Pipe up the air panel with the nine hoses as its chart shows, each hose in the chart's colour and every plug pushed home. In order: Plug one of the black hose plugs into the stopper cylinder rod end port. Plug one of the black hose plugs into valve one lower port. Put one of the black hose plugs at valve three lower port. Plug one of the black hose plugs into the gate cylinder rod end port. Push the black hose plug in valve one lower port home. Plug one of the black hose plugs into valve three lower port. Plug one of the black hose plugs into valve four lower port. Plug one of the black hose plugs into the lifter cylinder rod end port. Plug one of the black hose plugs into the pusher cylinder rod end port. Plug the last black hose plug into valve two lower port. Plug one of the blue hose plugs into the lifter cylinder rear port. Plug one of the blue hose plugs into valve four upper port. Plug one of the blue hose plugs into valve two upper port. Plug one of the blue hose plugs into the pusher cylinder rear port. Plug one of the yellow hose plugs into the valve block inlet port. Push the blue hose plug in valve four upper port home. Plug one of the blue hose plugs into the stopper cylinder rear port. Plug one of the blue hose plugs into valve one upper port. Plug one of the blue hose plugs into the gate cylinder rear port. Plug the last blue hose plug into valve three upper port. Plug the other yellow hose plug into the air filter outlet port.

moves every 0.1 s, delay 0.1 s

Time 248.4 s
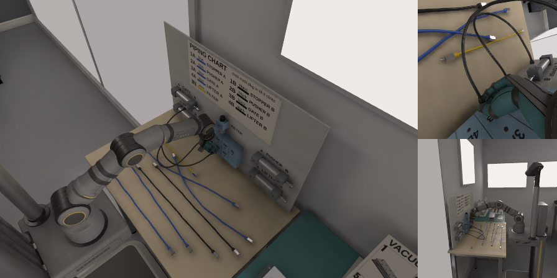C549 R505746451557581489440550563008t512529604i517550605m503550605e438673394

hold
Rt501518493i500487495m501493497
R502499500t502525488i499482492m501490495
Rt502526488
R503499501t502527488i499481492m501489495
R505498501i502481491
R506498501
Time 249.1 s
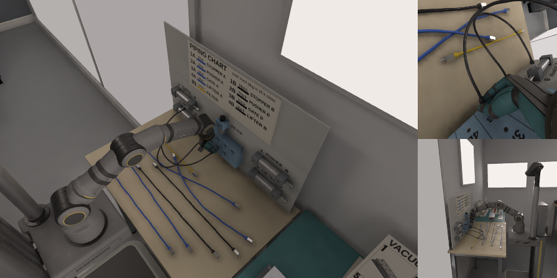C549 R505746451557581489440550563007t511530604i516549605m504550605e438673394

R504499501t503528487i496484492
R504499502
R505499502
hold
hold
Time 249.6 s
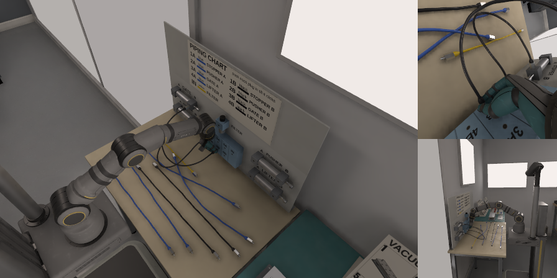C549 R506745452557582489440550562008t512529604i514549605m505550605e439674394

hold
hold
hold
hold
R505500501t502530484i502479490
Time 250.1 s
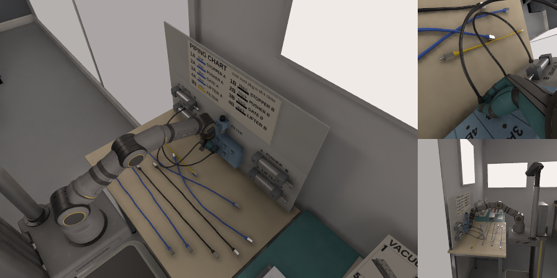C549 R506745452557582489440550562008t512529604i514549605m505550605e439674394

R506500501t503532483i502478489m499488494
R507500502
Rm500487494
R507500502
R508501503t501532483
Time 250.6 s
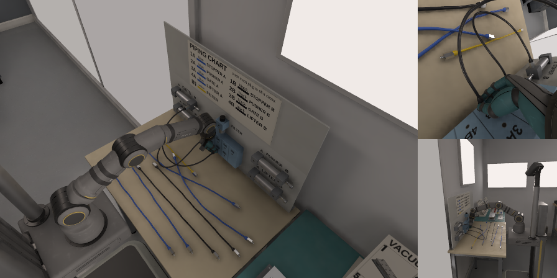C549 R506745452557582489440550562007t514530604i518549605m504550605e439675395

Ri498478489
hold
hold
R506500501
hold
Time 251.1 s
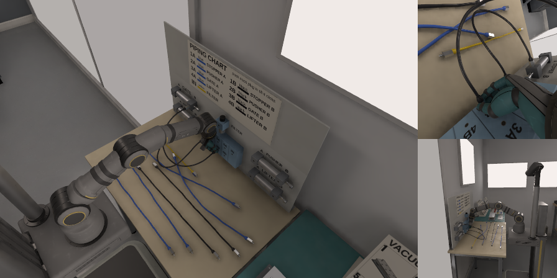C549 R507745453557582489440550563007t514530604i519549605m505550605e440676395

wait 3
R506500502
R506500503
hold
R506500503
Rt498532483
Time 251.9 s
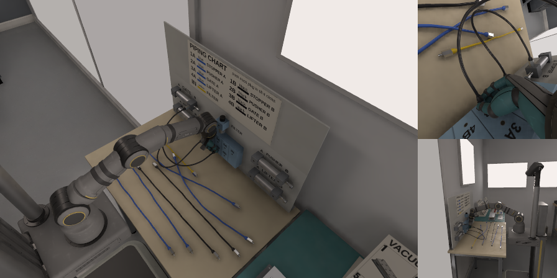C549 R507745453557582489440550563007t515530604i519550605m505550605e440677396

hold
hold
R505501501
R504501500
R503501500
R501501499
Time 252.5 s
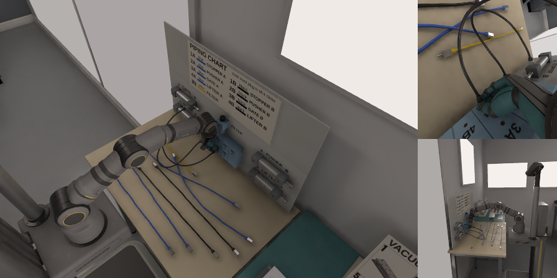C549 R507745453557582489440550563007t515530604i519550605m505550605e440677396

R500501499
R500501498
hold
hold
hold
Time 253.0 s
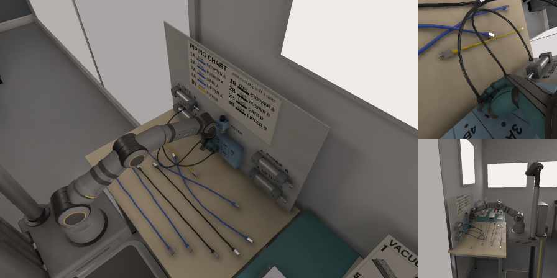C549 R507745453557581489441550563007t513530604i519549605m505550605e439675395

hold
R500500499
R499500499
R499500498
hold
R499500498
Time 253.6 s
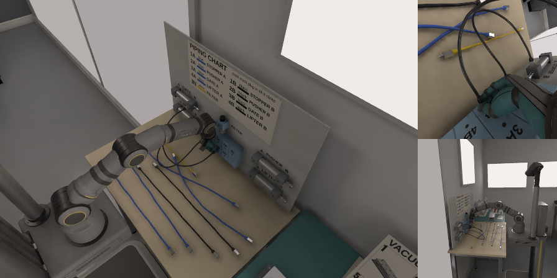C549 R506746452557581489441550563007t512530604i519549605m505550605e439675395

R499500499
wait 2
Rt500517494i499489496m499493497
R500500500t501500500i500500501m500499500
R498498500t500499500i500501500m500501500
R497496500t500499500i500502500m501502500
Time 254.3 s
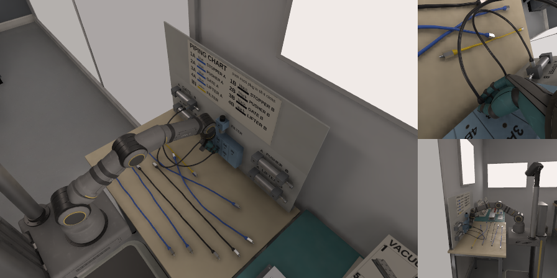C549 R506746452557581489441550563009t511528605i519549605m504550605e439674394

R493492500t500499499i500502499m501502499
R491489499t500499499i500502499m500503499
R489487499t500495500i500505500m500504500
R489488498t501495500i499504500m499503500
R492491499t501497500
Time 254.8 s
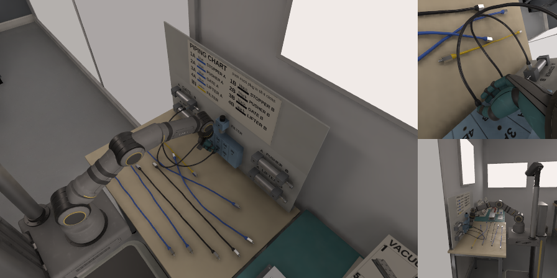C549 R504743452557581489441550563015t512526604i519553605m505554605e437671394

Rt501499500i499501500m499501500
hold
R499499499
hold
hold
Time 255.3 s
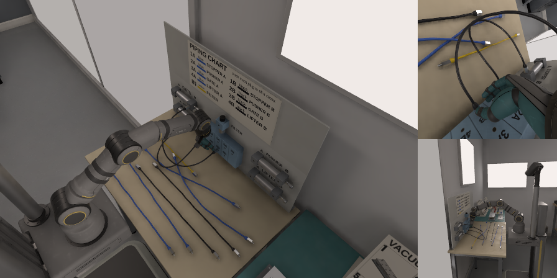C549 R501741452557581489441550563021t513522604i518556605m504556605e435669393

hold
R497495498501501500500i500501500
R493491496501503501500i500500501
R489485491503506502500
R485481486504509503500i500499500
R482479484506512504500
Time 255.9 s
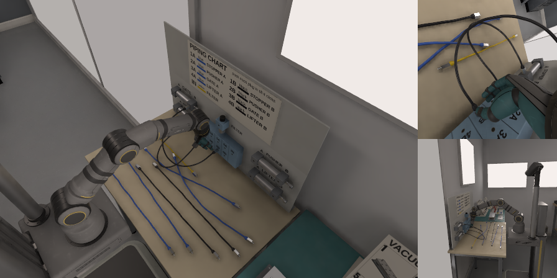C549 R499738450556582488443548566021t513522604i518556606m504556605e433664390

R479480484506515505500
R477483486507517506500
R474488490508518507500
R473492494509519507500
R472495496509520507500
